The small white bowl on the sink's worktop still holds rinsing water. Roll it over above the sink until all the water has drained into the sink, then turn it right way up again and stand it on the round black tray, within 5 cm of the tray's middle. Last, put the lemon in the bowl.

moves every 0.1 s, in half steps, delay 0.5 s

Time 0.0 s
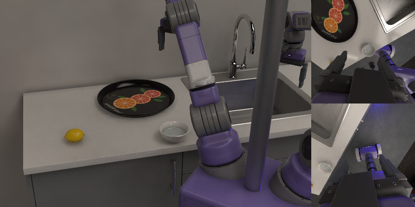C528 R619678618500600500586500450094e628604545 L517665661500600500586500450094e521605586

hold
L502504497
L504510491500500500496
L512520479502500501500
L519530467502498504492
L524540456502498504500
L527548448504498505487
L531558443503498507500
L531564439503498507494
L533568440503498507500
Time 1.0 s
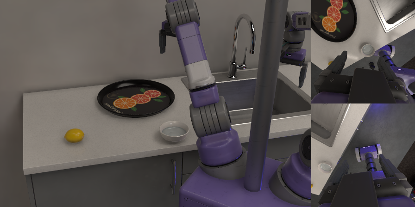C528 R619678618500600500586500450094e628604545 L519669657499600501587502450093e520603582

L531570443504498508493
L528572447504498508500
L526572450504498508493
L523572455504496508500
L517570458504496508494
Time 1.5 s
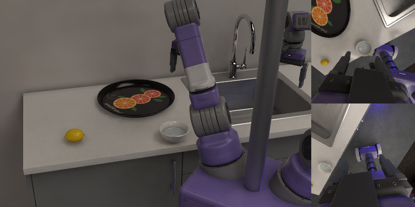C528 R619678618500600500586500450094e628604545 L526683643493600504587507452074e519599573

L513564465504498508500
L508560471504498508494
L505554479504498508500
L503550485504498508496
L500544490504498505500
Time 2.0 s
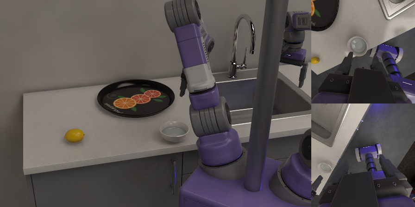C528 R619678618500600500586500450094e628604545 L534705629485599508588517455054e520599572

L496540495504496505497
L494534498504498505500
L494528501502498504500
L496520499502498504500
L496512499
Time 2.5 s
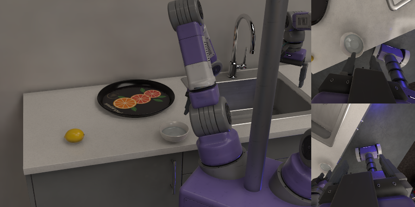C528 R619678618500600500586500450094e628604545 L535719624478597511587525457044e523601581

L497506500
hold
hold
L500500500500500500497
L498504499500500500497
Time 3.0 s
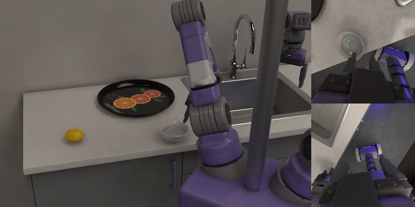C528 R619678618500600500586500450094e628604545 L534726623474596513587529459041e525604588

L497510500
L495516504
L494522505500500500497
L492526504
L493528503500500500497
L492530504
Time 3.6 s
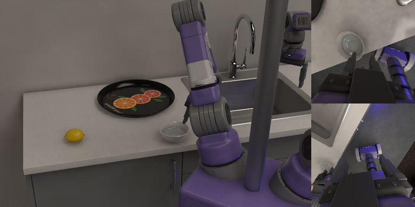C528 R619678618500600500586500450094e628604545 L533727623474596513587529459038e525605589

L492530504
L492528504
L492524504
L495518504
L497512500500500500497
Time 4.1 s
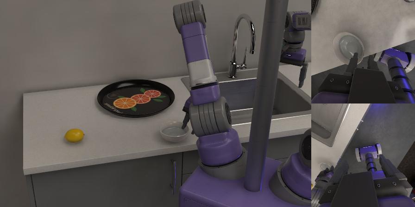C528 R619678618500600500586500450094e628604545 L532734625474596513587529459032e527609595

L499506502
hold
hold
L501500498500500500491
hold
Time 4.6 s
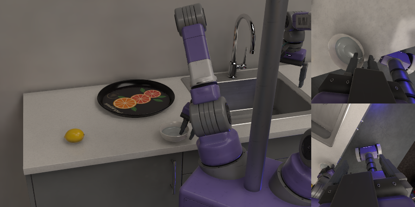C528 R619678618500600500586500450094e628604545 L530740625474596513587529459032e528613600

L500500500
L500500500500500500480
hold
L500500500
hold
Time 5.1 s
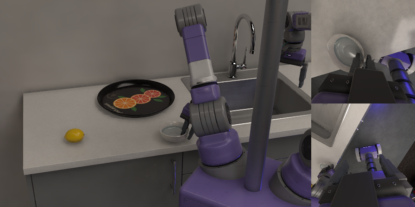C528 R619678618500600500586500450094e628604545 L530740625474596512587529459020e528613601

hold
hold
hold
hold
hold
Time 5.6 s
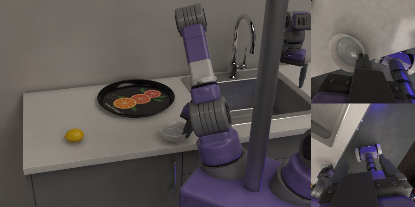C528 R619678618500600500586500450094e628604545 L530740626473595513586530460005e528613600

hold
hold
hold
hold
L501502498
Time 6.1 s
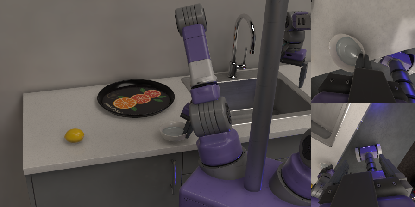C528 R619678618500600500586500450094e628604545 L530740626473595513586530460005e528613601

L500498500498500499500
L500494500500500500500
L500488500502500501500
L500484500502500504500
L500482500504500505500
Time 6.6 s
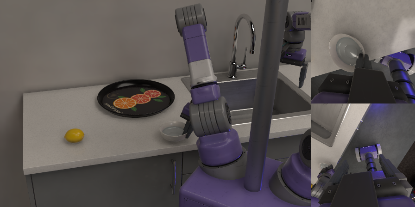C528 R619678618500600500586500450094e628604545 L530740626473595513586530460005e528613600

L500482500503500507500
L498484499
L499488502500500503500
L499492502
hold
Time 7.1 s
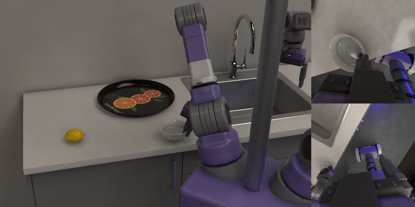C528 R619678618500600500586500450094e628604545 L530737625471595514586532460004e528611598

L500498500502500501500
hold
hold
L502496501500502503500
L507494505
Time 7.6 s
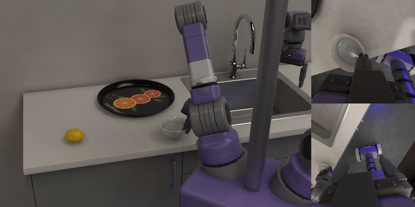C528 R619678618500600500586500450094e628604545 L529734625470594514585533460004e528610597

L511494508502502501500
L515492513500504500500
L519490518500506500500
L524488522500508500500
L530490527502508501500
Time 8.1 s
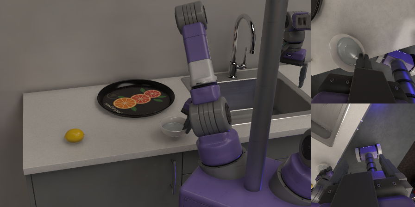C528 R619678618500600500586500450094e628604545 L530734626469594515585534459004e528610597

L535488530502508501500
L538488532500510500500
L537490534500512500500
L541488539500512500500
L543486543500512500500
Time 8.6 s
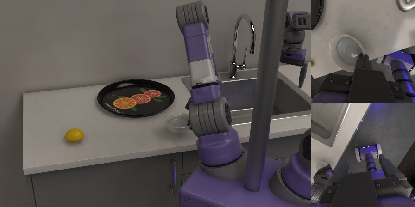C528 R619678618500600500586500450094e628604545 L536732631470594516582534455004e530610597

L548488547502514501500
L552490547502514501500
L555490547500514500500
L557492548500514500500
L557492551502514501500e519524526
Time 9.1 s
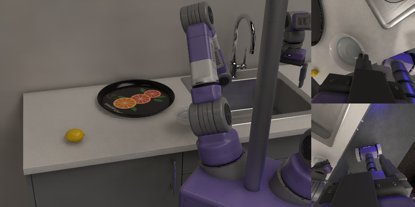C528 R619678618500600500586500450094e628604545 L546729641473594519578533446004e534611600

L559492552502514501500
L556496552500514500500
L556498552501514498500
L554500551501514498500
L556500550502514501500
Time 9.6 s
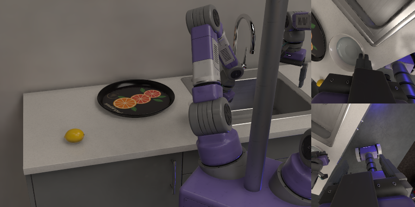C528 R619678618500600500586500450094e628604545 L561727654475594522570533437004e539616606

L552500547502514501500
L550498543503514500500
L545500540501512498500
L544500539500510500500
L540502536502510501500
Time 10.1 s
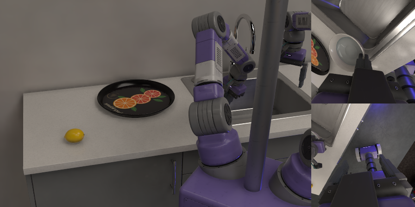C528 R619678618500600500586500450094e628604545 L575727668479595524561532428004e546625613

L538502532502510501500
L532502528502508501500
L527500524501508498500
L522500521501506498500
L520498517502504501500
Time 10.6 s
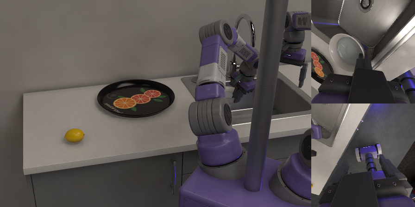C528 R619678618500600500586500450094e628604545 L588728679482595526553532422004e553634618

L515498510502504501500
L510498507
hold
hold
L500498500
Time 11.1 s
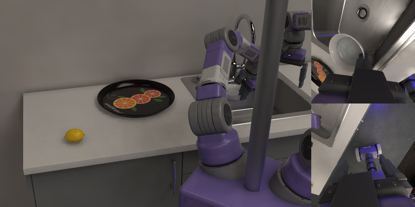C528 R619678618500600500586500450094e628604545 L595728686483595527548532418004e558640620

hold
hold
hold
hold
hold
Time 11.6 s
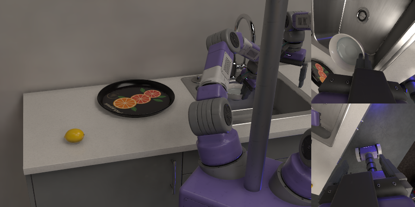C528 R619678618500600500586500450094e628604545 L596728687484595528547532418004e559641621

hold
hold
hold
hold
hold
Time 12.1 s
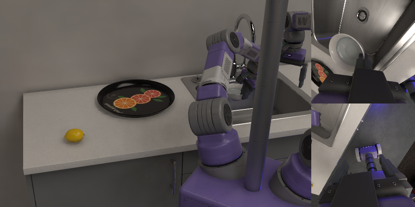C528 R619678618500600500586500450094e628604545 L596728687484595528547532418004e559641621

hold
L503498502500500497500
L506496502499498494500
L508496503499498492500
L510494503497498490500
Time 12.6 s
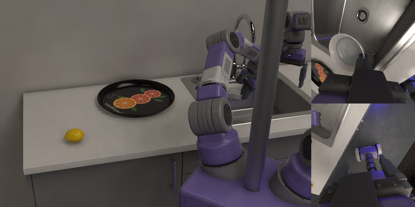C528 R619678618500600500586500450094e628604545 L596728687484595528547532418004e559641621

L512492504497496488500
L515492503498496486500
L515492503496496485500
L515492503494496484500
L515492503494494484500
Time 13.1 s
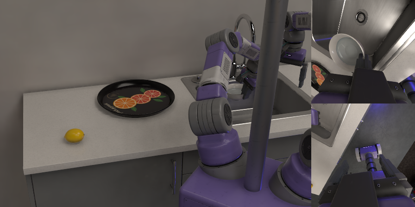C528 R619678618500600500586500450094e628604545 L598728687489596525550527418004e558642621

L515490503496494482500
L512492504496494482500
L512492504496496482500
L509492501494496484500
L506490502494496484500
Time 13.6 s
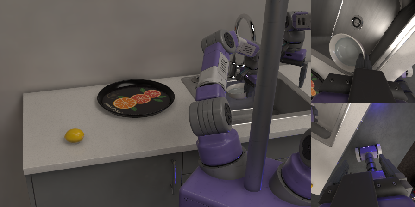C528 R619678618500600500586500450094e628604545 L602726688503598521557516419004e554643622

L503490502496496485500
L502492501496494485500
L503492500494494484500
L500490503494496484500
L500490503496496485500
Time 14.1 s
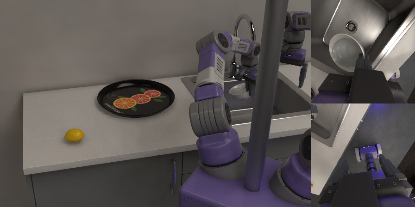C528 R619678618500600500586500450094e628604545 L604724689518597516562501421004e549645624

L500492503496496485500
L502492501494496484500
L502490501494496484500
L499492502496496485500
L502490501496494485500
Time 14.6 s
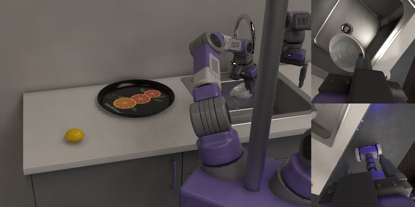C528 R619678618500600500586500450094e628604545 L605722689532594512564488424004e543646624

L499490502494494484500
L499490502494496484500
L498492503494496484500
L498490503494496484500e473520503
L499488502496494482500
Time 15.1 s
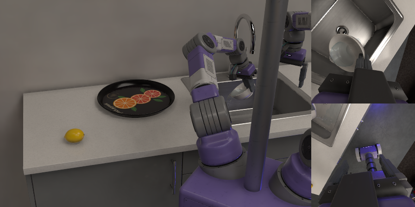C528 R619678618500600500586500450094e628604545 L605720690545589510565475428004e537648625

L498488503496494482500
L498488503494496481500
L496490502494496481500
L496492502494494481500
L498490503494494481500
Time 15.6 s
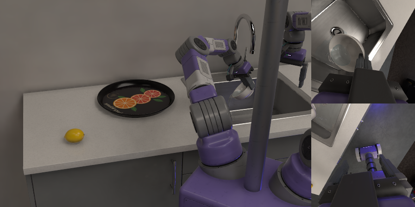C528 R619678618500600500586500450094e628604545 L605718690558581508563461433004e531652625

L498488503494494481500
L497486505494494481500
L495484504494496481500
L493484503492496480500
L493484503492494480500
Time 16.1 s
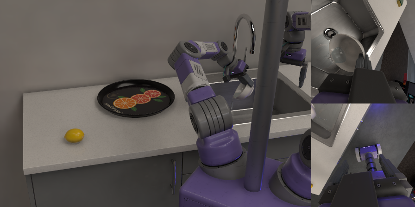C528 R619678618500600500586500450094e628604545 L604715691571570506558447438004e524657625

L494482505494494478500
L494480505492494477500
L492480504491494474500
L492476504491492474500
L489476505491492474500
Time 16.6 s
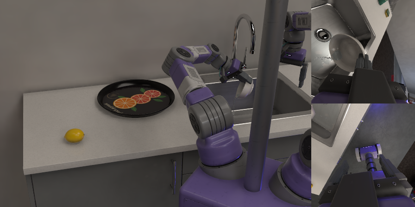C528 R619678618500600500586500450094e628604545 L603711692582556506550433445004e518662625

L489474505491492474500
L488474503491492471500
L487472505491492471500
L485470507491492471500
L487468505489492470500
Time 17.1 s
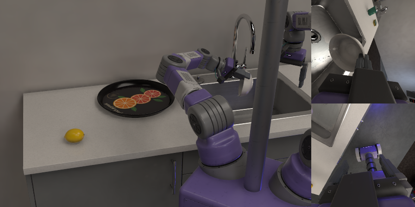C528 R619678618500600500586500450094e628604545 L601706694593537509536420453004e512669623

L487466505490492469500
L485464507490492469500
L484464506489492467500
L483464503490490466500
L483466503490490466500
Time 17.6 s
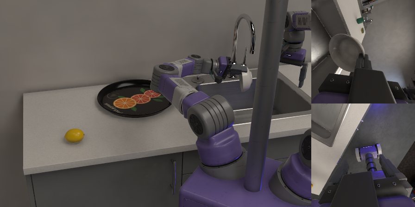C528 R619678618500600500586500450094e628604545 L597698695598513514517409463004e507677621

L483470503489492467500
L483476503489492467500
L483480503489492470500
L484484501491492471500
L487486501491492474500
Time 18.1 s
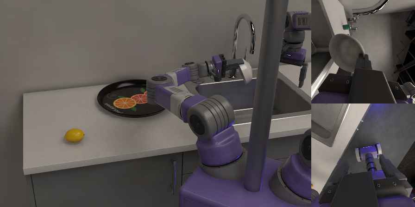C528 R619678618500600500586500450094e628604545 L593689696596485522491405472004e502688617

L489488502493494475500
L490490503494494478500
L494492501494496481500
L496494499495498487500
L497496500499498492500
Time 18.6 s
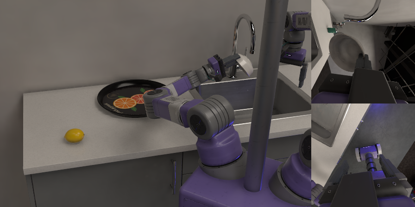C528 R619678618500600500586500450094e628604545 L588684697587462532468408479004e501700613

L497498500499498494500
L500500500
hold
hold
hold
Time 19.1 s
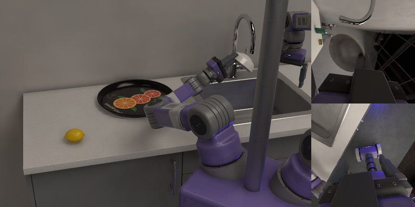C528 R619678618500600500586500450094e628604545 L587682697580452536455412482004e503707611

hold
hold
hold
hold
hold
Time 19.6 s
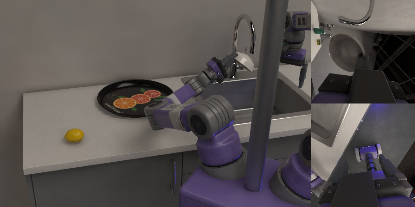C528 R619678618500600500586500450094e628604545 L587682697579451537454413482004e503707610

hold
hold
hold
hold
hold
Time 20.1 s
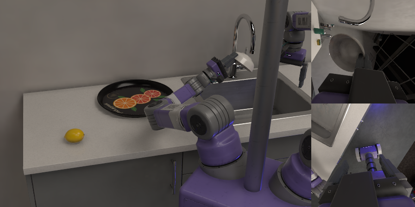C528 R619678618500600500586500450094e628604545 L587682697579451537454413482004e503707610

hold
hold
hold
hold
hold
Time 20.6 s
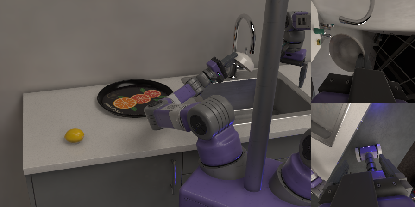C528 R619678618500600500586500450094e628604545 L587682697579451537454413482004e503707610

hold
hold
hold
hold
hold
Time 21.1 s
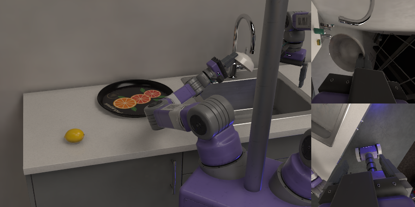C528 R619678618500600500586500450094e628604545 L587682697579451537454413482004e503707610

hold
hold
hold
hold
hold
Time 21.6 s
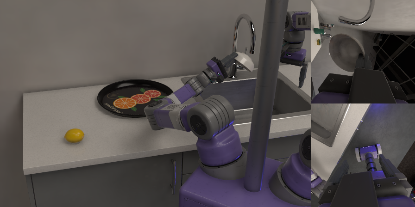C528 R619678618500600500586500450094e628604545 L587682697579451537454413482004e503707610

L501500498502502504500
L503504500503502510500
L506506499507504515500
L508508499509506519500
L510510497508508523500
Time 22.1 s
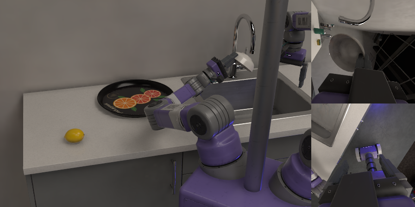C528 R619678618500600500586500450094e628604545 L587682697579451537454413482004e503707610

L510510497509508526500
L510510497510506527500
L511512495510506527500
L511514495509508529500
L512514497509508529500
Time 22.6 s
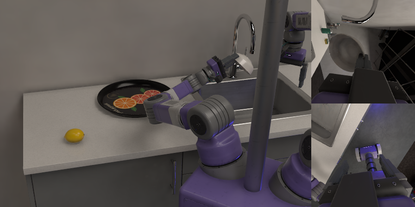C528 R619678618500600500586500450094e628604545 L588684697587462531467408479004e502700613

L513516495511508530500e508462513
L515520493511510530500
L515520493511510530500
L513522495512508531500
L512520497512508531500
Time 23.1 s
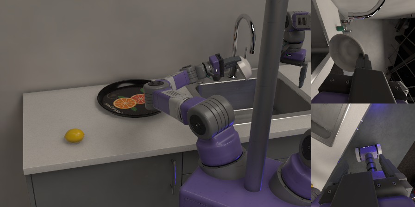C528 R619678618500600500586500450094e628604545 L591688696596484522491404472004e501687617

L511520495511510533500
L512520494511510533500
L512520494511508533500
L512520494511508533500
L509518494513510534500
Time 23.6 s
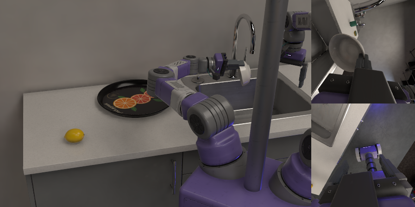C528 R619678618500600500586500450094e628604545 L594693695599508515513408464004e504678619

L509518494513510534500
L508518496513510534500
L508518496511510533500
L507518493511508533500
L507518493513508534500
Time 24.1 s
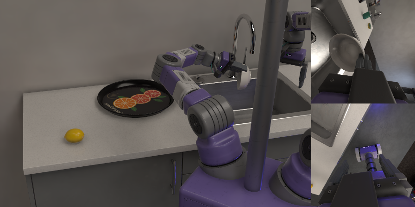C528 R619678618500600500586500450094e628604545 L598699693592540508538421452004e511664622

L506516495513510534500
L505514496511510533500
L503514495511508533500
L499514494511508533500
L493514495511510533500
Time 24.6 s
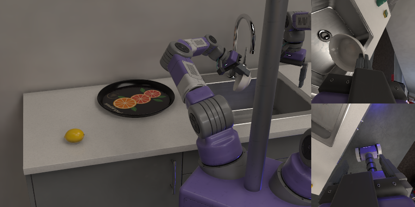C528 R619678618500600500586500450094e628604545 L600704692576565506555442440004e520653623

L484514498512510531500
L476514500511508530500
L464514502511508530500
L458510504511508530500
L452512502509508529500
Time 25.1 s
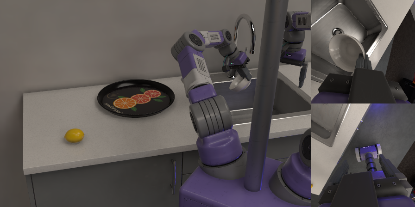C528 R619678618500600500586500450094e628604545 L600709690553584508564466431004e530645623

L444512502510508527500
L437512502510508527500e489486492
L430510504509506526500e487488493
L425510508509506526500
L423510509510508524500
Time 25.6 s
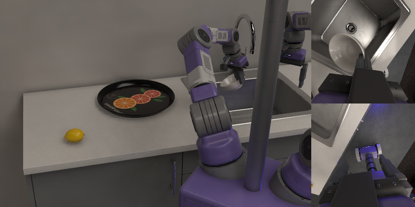C528 R619678618500600500586500450094e628604545 L590712691529595513564491424004e534640622

L419510506508508523500
L412508506508506523500
L409506506508504520500
L412504506507504517500
L411502508506504516500
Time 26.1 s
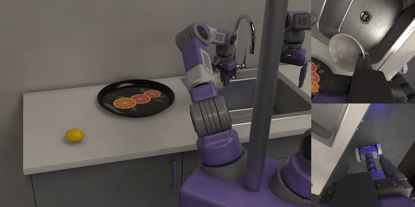C528 R619678618500600500586500450094e628604545 L572716692507598520558512420004e531636619

L408500508505504513500
L407502510503502510500
L410504512501502508500
L411504510503502507500
L413506509e460510494
